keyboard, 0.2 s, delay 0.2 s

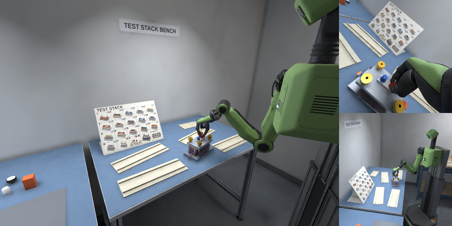R 204 436 861, 0 100 0, -79 0 61, 6, tips 15 35 124, 24 55 125, 6 57 126, -10 43 56. Base. Camera 559, 0 32 95, 100 -1 0

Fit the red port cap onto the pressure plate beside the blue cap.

> f5 s1 x6 thumb 0 1 -1 index 0 2 1 ring 0 0 -1
